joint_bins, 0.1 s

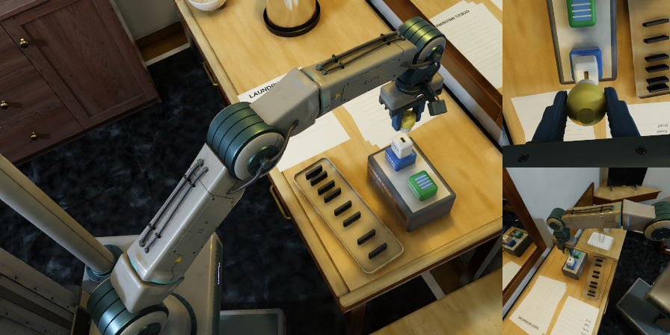R joints -38 50 -5 53 4 77 99, 598 389 254, 0 0 -100, -91 -41 0, 36. Torso joints 511. Camera 431 -236 1152, -15 51 -85, 99 1 -17

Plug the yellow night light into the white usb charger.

128 128 128 129 128 126 128 62 128
